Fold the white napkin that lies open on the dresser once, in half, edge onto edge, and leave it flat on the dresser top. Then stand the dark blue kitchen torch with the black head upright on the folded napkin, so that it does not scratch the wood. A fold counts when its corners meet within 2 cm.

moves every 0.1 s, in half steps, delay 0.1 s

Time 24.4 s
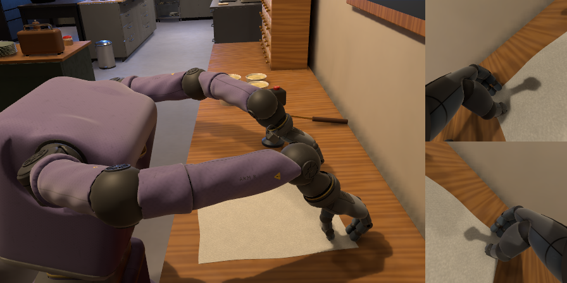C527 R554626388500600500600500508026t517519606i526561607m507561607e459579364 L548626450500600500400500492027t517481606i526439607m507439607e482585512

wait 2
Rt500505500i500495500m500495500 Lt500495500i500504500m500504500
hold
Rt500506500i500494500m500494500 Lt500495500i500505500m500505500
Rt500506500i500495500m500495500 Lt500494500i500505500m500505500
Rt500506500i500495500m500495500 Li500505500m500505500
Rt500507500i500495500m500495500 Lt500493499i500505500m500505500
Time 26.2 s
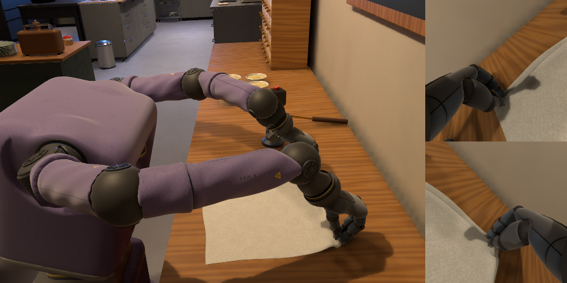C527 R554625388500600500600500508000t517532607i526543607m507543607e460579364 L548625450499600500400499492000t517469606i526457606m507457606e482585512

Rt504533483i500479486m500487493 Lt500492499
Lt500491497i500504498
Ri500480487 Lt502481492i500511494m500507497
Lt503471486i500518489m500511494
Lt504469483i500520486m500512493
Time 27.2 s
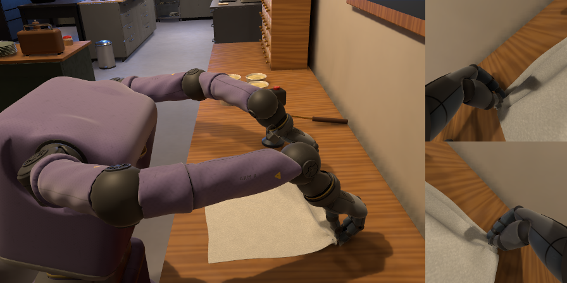C527 R554626388500600500600500508000t518535606i526541607m507541607e460579364 L548626450500600500400500492000t517463605i526461606m507461606e482586512

L498506498
R497508505
R495508507 L498506498
hold
hold
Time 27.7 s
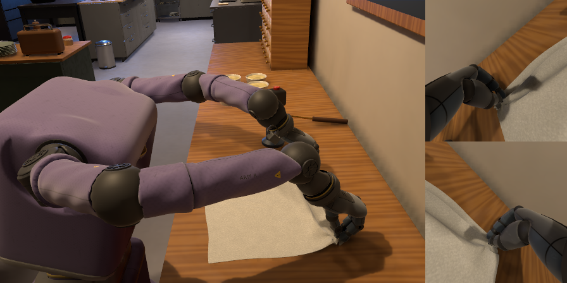C527 R554626389500600500600500508000t518535606i526541607m507541607e460579364 L548626449500600500400500492000t517463606i526461606m507461606e481587511

R497508505 L496506501
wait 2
R495504505 L494500499
R489492504 L489490498
R480478502 L481476498
R470462502t503530484 L469460500
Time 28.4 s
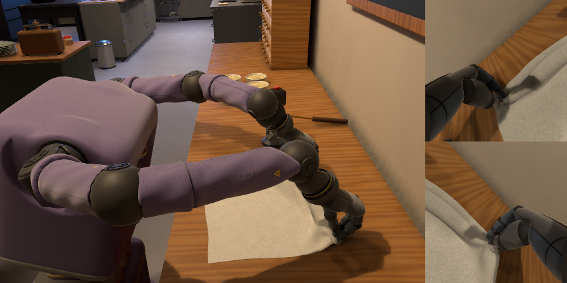C527 R553625389499600500600501508000t518535606i526541607m507541607e459579364 L547625448499600500400499492000t517463605i526461606m507461606e481587511

R466456503 L464456501
R466462503 L465462501
R474474501 L476474501
Lt500501500i500496500m500496500
R496496501 L494496503i500495500
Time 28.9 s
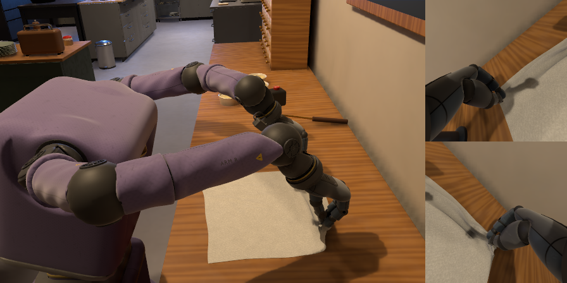C527 R546617389499600500600501508000t518536606i526541607m507541607e453575360 L540616448500600500400500492000t517463606i526460606m507460606e481581514

Li500497500m500497500
Lt501486495i500508496m500504498
Lt501485495
Lt501493498i500504498m500502499
Lt500500499i500499500m500499500
hold
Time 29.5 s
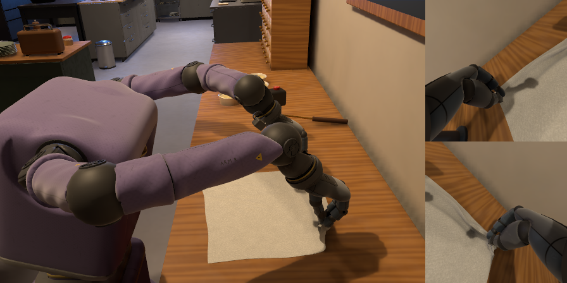C527 R546617389499600500600501508000t518536606i526541607m507541607e453575360 L540616448499600500400499492000t517462606i526457606m507457606e481581514

Lt501499499
Lt501497499i500502499
L500498502
L510502500t500502500i500497500m500496500
L520506500500502500500t500510501i500489501m500491501
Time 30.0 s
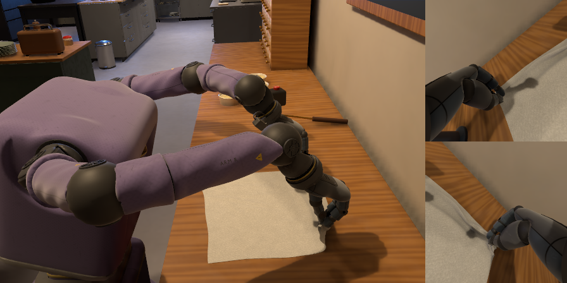C527 R546617389499600500600501508000t518536606i526541607m507541607e453575360 L541616448499600500400499492000t517464605i526456606m507456606e481581514

L529508500500504500500t500516500i500485501m500487501
L533510502i500487500m500488500
L525516501498502500500i500493500
L515520501
L507520503500502498500t500501501
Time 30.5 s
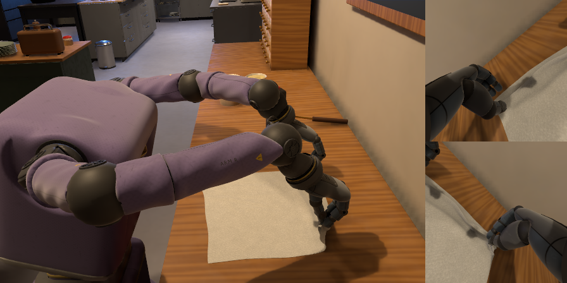C527 R546617389499600500600501508000t518536606i526541607m507541607e453575360 L549620447498600500400498494023t517479605i526441607m507441607e479585507

L501518504
L497514505
L495510505t500499500
L494506503
hold
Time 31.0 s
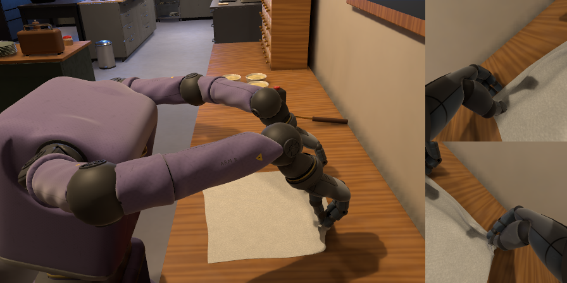C527 R546617389499600500600501508000t518536606i526541607m507541607e453575360 L549624447499600500400499495023t517479606i526440607m507440607e480587507

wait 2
L497500505
L497506505
L496510503
L496508503
L496510503
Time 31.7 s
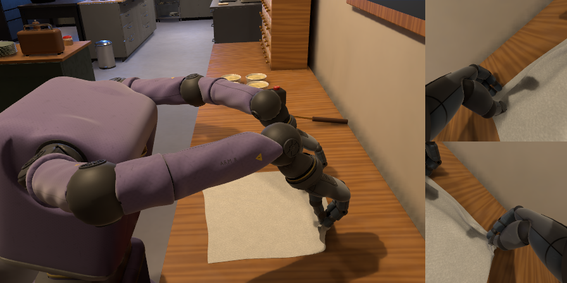C527 R546617389499600500600501508000t518536606i526541607m507541607e453575360 L550625447500600500400500495023t517479606i526440607m507440607e480588508

hold
hold
L496510503500500502500t500494500i500505500m500505500
R498496502
L494508503i500505500m500505500
Lt500493499i500505500m500505500
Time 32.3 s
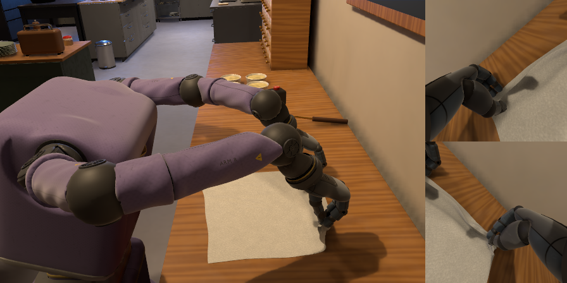C527 R546617389499600500600501508000t518536606i526541607m507541607e453575360 L549625447499600499400499495018t517478606i526444607m507444607e480588507

L498508502t500493499i500505500m500505500
Li500505500m500505500
L496508501t500494500i500505500m500505500
Li500505500m500505500
Lt501494500i500505500m500505500
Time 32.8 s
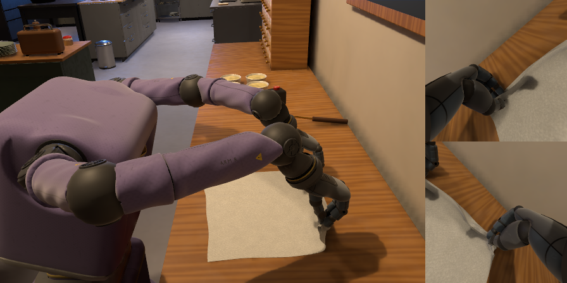C527 R546617389499600500600501508000t518536606i526541607m507541607e453575360 L549625447499600499400499495005t516472606i526452606m507452606e480588507

Lt501493499i500505500m500505500
L498510502t501492499i500505500m500505500
Lt501492499
Lt502490497i500504498m500502499
Lt503478492i500512493m500507496
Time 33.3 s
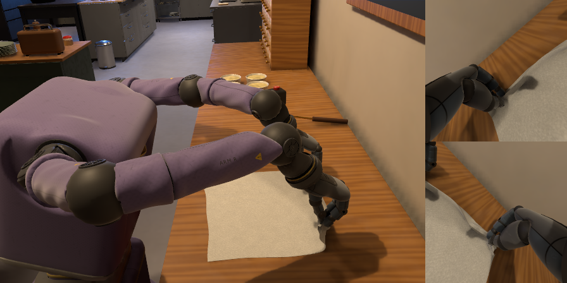C527 R546617389499600500600501508000t518536606i526541607m507541607e453575360 L549625447499600500400499495000t516470607i526457607m507457607e479588506

Lt505468485i500518488m500511494
L496508503t505467483i500520487m500512494
L494498501
L485488499m500511494
L473472497500498500500
L463462499500496498500
L461466499500494498500
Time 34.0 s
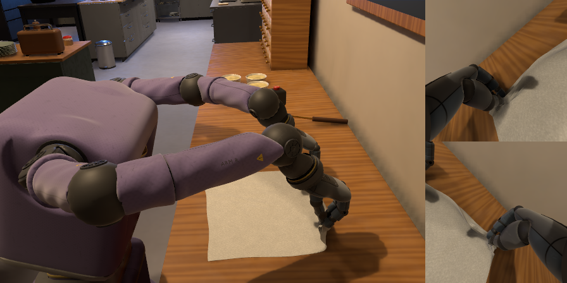C527 R546617389499600500600501508000t518536606i526541607m507541607e453575360 L547623446498600500400498494000t516467606i526458607m507458607e480587507

L467474500500494500500
L480486500
L490494502
hold
hold
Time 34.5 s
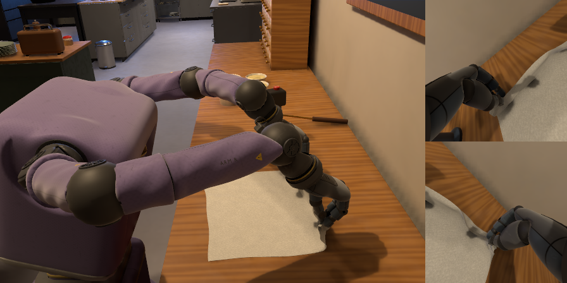C527 R546617389499600500600501508000t518536606i526541607m507541607e453575360 L541618445499600500400499491000t516467606i526458607m507458607e480583510

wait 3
R480482500 L478480504
R463464499 L460464506
R447450498 L447450508
R441446499 L440444508e496464521
R438444498 L436440508e493460518
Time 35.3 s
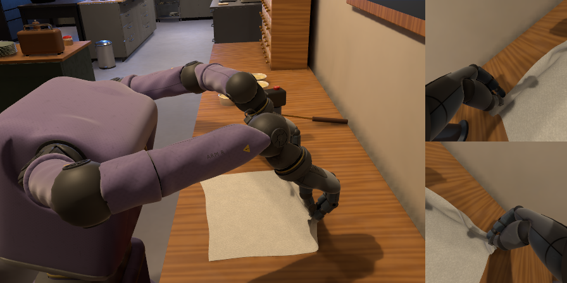C527 R539611388499600500600501508000t518536606i526541607m507541607e447573357 L534612445499600500400499491000t516467606i526458607m507458607e481579514

R435444499 L434442507500502500500
R430460497 L430456506e485454517
R426480496 L423472505e481448518
R424508497500500500500 L421500503500500500500e486462513
R428530498 L425528501e496486511
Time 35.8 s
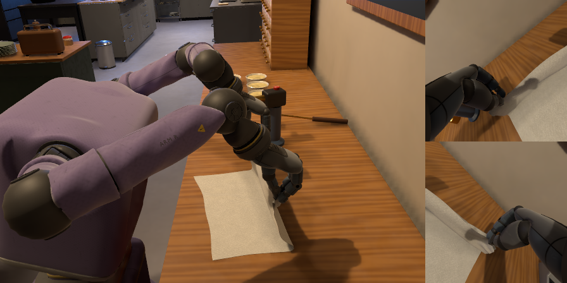C527 R522600387500600500600500508000t518536606i526541607m507541607e434572350 L516600447500600500400500492000t516467606i526458607m507458607e477566520

R434546497 L433546499
R436550496 L434550497
R436550496 L432552497500502500500
R436548496 L434550497
R440544497498502500500 L440546497
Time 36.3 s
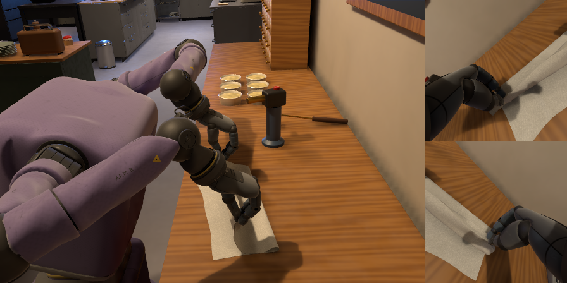C527 R504612386500600501600500508000t518536606i526541607m507541607e420584342 L497611446500600500400500492000t516467606i526458607m507458607e478566521

R449540498 L447542498
R459536500 L459536500e498510482
R473528499 L473528499
R486514501 L486514501
hold
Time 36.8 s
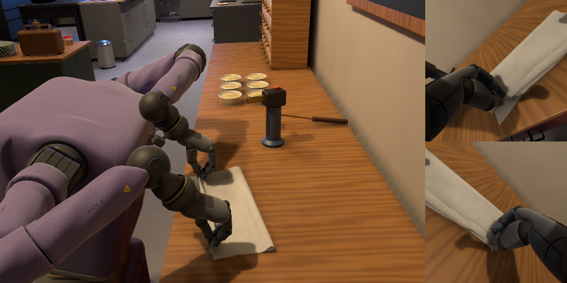C527 R492622385500600500600500507000t518536606i526541607m507541607e411596339 L485622445500600500400500493000t516467606i526458607m507458607e478568517

hold
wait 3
R500496500 L498498500
hold
hold
hold
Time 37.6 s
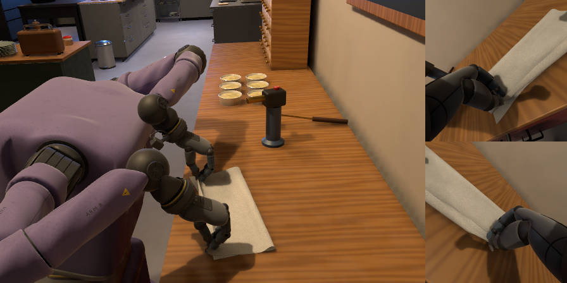C527 R492623385500600500600500507000t518536606i526541607m507541607e410597339 L485623444500600500400500493000t516467606i526458607m507458607e478569517

R509480504500498500500 L509480504
R522460508 L520460506500498500500
R539448513500496500500 L535446512500496500500
R552444514e552446514 L545440514500496498500
R558442515500496498500 L550436515500496498500
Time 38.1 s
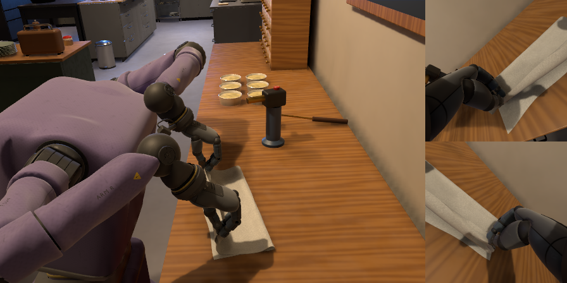C527 R498615386500600500600500509000t518536606i526541607m507541607e415590340 L491615446500600500400500491000t516467606i526458607m507458607e477567519

R558444515 L550436515500496500500
R560440515500496498500 L552436514500496500500
R560442515500496500500 L552440514500496500500e491482506
R562448514500496500500 L558448515500496498500
R564454516500496498500 L564458516500496498500
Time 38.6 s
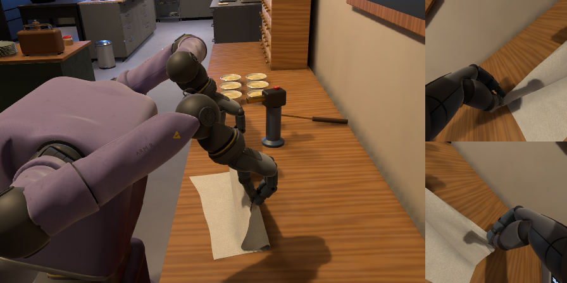C527 R515601389499600500599501513000t518536606i526541607m507541607e429576346 L505599449500600500401500487000t516467606i526458607m507458607e476562522

R567466517 L569474517
R566476516 L569486517
R558486513 L558494513
R543492510 L541496510
R520496506 L520496506
